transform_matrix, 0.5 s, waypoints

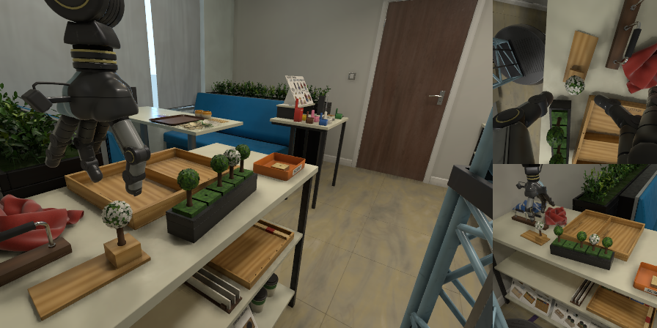R 492 -137 184, 0 0 -100, 97 -25 0, 76, tips 0 -52 176, 30 125 157, 0 47 178, -30 119 162. Camera 175 214 364, 19 -92 -34, -97 -22 4
matrix: 0.251 0.968 0.001 0.492 0.968 -0.251 0.002 -0.137 0.002 0.001 -1.000 0.184; gripper: 0.076; thumb: 0.000 -0.052 0.176; index: 0.030 0.125 0.157; middle: 0.000 0.047 0.178; ring: -0.030 0.119 0.162

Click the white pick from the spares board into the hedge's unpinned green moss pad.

matrix: 0.251 0.968 0.001 0.493 0.968 -0.251 0.002 -0.137 0.002 0.001 -1.000 0.116; gripper: 0.075; thumb: 0.000 -0.050 0.176; index: 0.030 0.124 0.157; ring: -0.030 0.121 0.160
